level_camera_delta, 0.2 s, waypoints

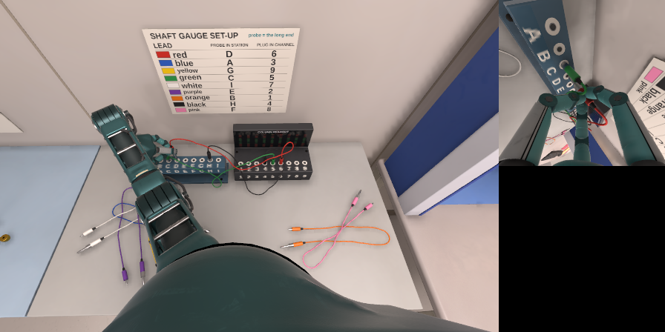R -270 624 484, 43 75 50, 50 -66 56, 2, tips 0 -2 147, 11 7 152, -11 7 152. Base. Camera 1635, 0 83 56, 100 0 0

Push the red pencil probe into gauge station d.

R500504500500500500498t500502499i482489489m518489489 B500500500
